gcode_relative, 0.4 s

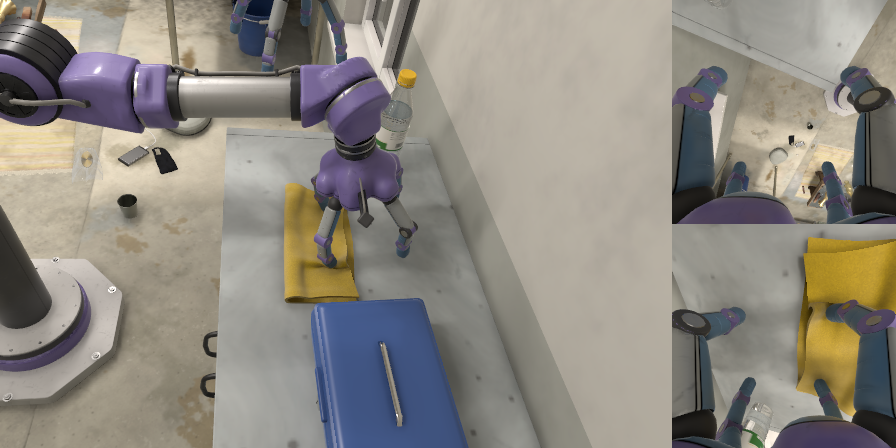R 852 -344 939, 26 -2 -96, -63 75 -19, 150, tips 0 -83 179, 88 0 178, 0 87 178, -82 0 179. L 737 19 1071, 0 0 -100, -41 -91 0, 195, tips 0 110 179, 110 0 179, 0 -110 179, -110 0 179. Camera 630 -854 1554, 21 63 -75, 98 -14 16

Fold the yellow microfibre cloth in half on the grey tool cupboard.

T1 G91 G1 X1.7 Y-0.7 Z0.6 A0.3 B-0.2 C-0.3 S152.6
T1 M100 (index) -5.6 0.0 1.3
T1 M100 (middle) -0.3 -3.4 1.4
